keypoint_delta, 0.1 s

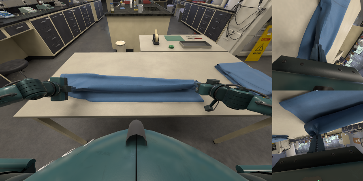R 346 356 370, -1 49 87, -100 0 -1, 3. L -366 386 361, -1 72 69, -1 -69 72, 2. Base. Head 0 48. Camera 450, 0 74 67, 100 0 0

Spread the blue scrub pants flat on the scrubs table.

R500512490497496502506497502 L500506493500497502500492509 B500500500
